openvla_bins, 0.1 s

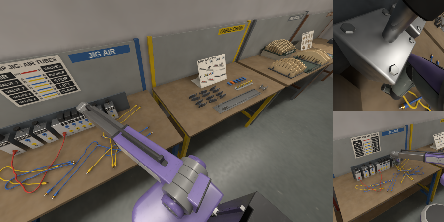R -529 99 1001, -26 76 60, 79 -19 58, 0, tips 18 33 106, 19 59 104, 7 32 70, -8 29 65, -17 31 56. Base. Camera 838, 0 -68 -73

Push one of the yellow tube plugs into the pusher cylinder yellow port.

128 128 128 128 128 128 30 128 126 129 127 129 128 127 128 131 128 128 128 129 127 129 128 128 128
